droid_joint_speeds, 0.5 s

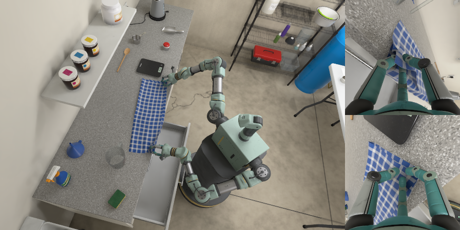R joints 53 135 -103 105 73 -7 -135, 97 -775 935, 46 -49 -74, -51 54 -67, 16, tips 0 -16 147, 14 8 146, -14 8 146. L joints 71 -8 -95 97 26 -70 -84, 472 -307 939, 60 -70 -37, 25 -28 93, 0, tips 0 7 148, 2 -3 146, -7 -4 149. Torso joints 334. Camera 765 154 2348, -34 -38 -86, -84 53 10

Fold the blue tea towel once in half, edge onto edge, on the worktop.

[0.04, -0.01, -0.01, 0.00, -0.03, -0.03, 0.02, 0.89, 0.000, 0.000, 0.000, 0.000, 0.000, 0.000, 0.000, 0.000, 0.000, 0.11, -0.05, -0.04, -0.13, 0.29, 0.09, -0.14, 0.67, 0.000, 0.000, 0.000, 0.000, 0.000, 0.000, 0.000, 0.000, 0.000, 0.000]
